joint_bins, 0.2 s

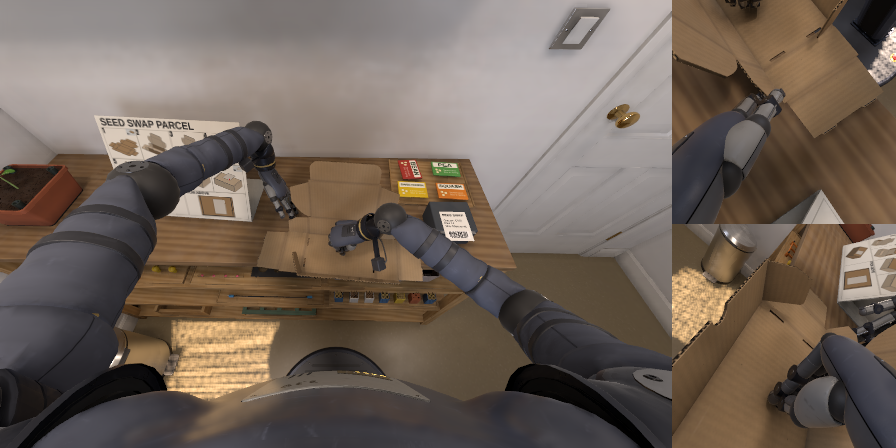R joints 29 26 -52 99 55 -62 -37, 450 -19 836, 12 -1 -99, 12 99 1, 0, tips 11 46 123, 21 44 123, 3 51 125, -13 51 122, -28 53 110. L joints 74 18 -95 41 97 -86 -72, 580 227 879, -18 56 -81, 23 82 52, 28, tips 55 -104 74, 27 -143 96, 4 -151 105, -18 -145 97, -40 -123 85. Torso joints 768. Base. Head 0 56. Camera 119 -1 1468, 56 0 -83, 0 -100 0

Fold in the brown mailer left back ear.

129 128 128 130 128 126 130 0 128 128 128 128 128 128 128 129 128 128 128 128 128 128 128 133 130 117 136 138 134 132 75 128 128 128 128 128 128 128 128 128 128 128 128 128 128 128 125 128 128 128 128 128
